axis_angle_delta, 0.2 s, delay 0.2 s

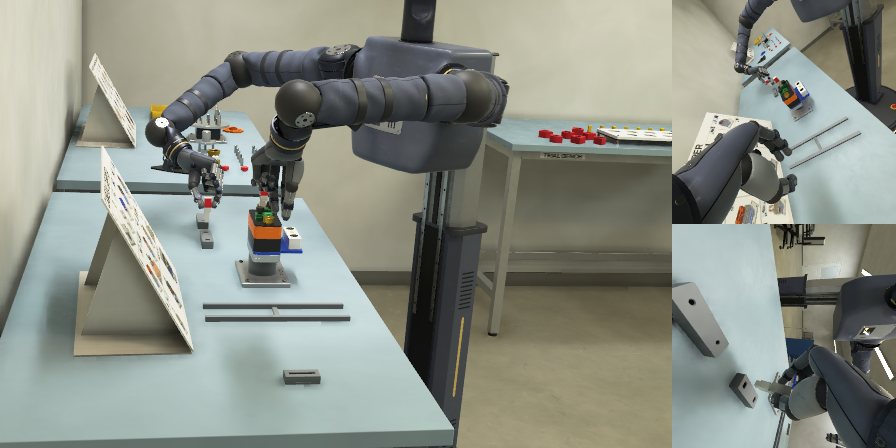R 389 -290 937, 31 68 -67, -89 45 4, 4, tips 17 33 125, 16 60 126, 7 44 66, -10 42 58, -21 41 53. L 581 291 1087, 0 0 -100, 34 94 0, 26, tips 14 -26 124, 24 -67 125, 6 -67 125, -10 -40 66, -22 -39 60. Base. Camera 1465 1550 1490, -60 -76 -27, -79 60 8

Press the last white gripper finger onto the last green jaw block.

right position: 0.3 0.2 -0.4; rotation: 0.86 -0.50 0.08 5.8; gripper: 0.0; thumb: 0.0 0.6 -0.1; index: 0.1 -0.6 -0.1; middle: 0.0 0.0 0.0; ring: 0.0 0.0 0.0; little: 0.0 0.0 0.0
left position: 0.0 0.0 0.0; gripper: 2.6; thumb: 0.0 0.0 0.0; index: 0.0 0.0 0.0; middle: 0.0 0.0 0.0; ring: 0.0 0.0 0.0; little: 0.0 0.0 0.0
base: 0.0 0.0 0.0
